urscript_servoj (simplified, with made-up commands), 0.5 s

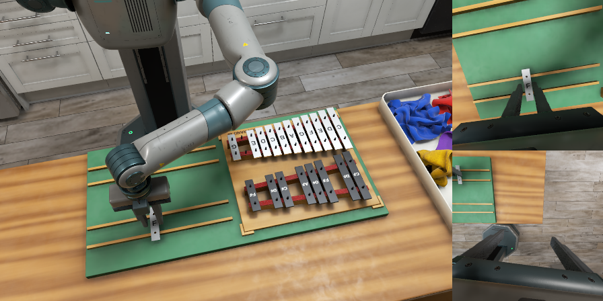R joints -16 135 27 111 132 -80 34, 480 -365 1140, 0 0 -100, 0 -100 0, 128. L joints 87 19 -91 79 88 -88 -113, 685 67 853, 0 0 -100, -12 99 0, 28. Torso joints 631. Base. Camera 1095 259 1727, -57 1 -82, 6 100 -3
right: servoj([-0.2805, 2.3523, 0.4796, 1.9329, 2.3014, -1.3927, 0.5993])
right: rq_move(0)
left: servoj([1.5259, 0.3243, -1.5833, 1.3775, 1.5326, -1.5307, -1.9681])
left: rq_move(200)
set_torso([0.631])
set_base([0.000, 0.000, 0.0000])

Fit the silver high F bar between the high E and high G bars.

left: servoj([1.5100, 0.3259, -1.5878, 1.3778, 1.5187, -1.5182, -1.9697])
set_base([0.000, 0.000, 0.0002])
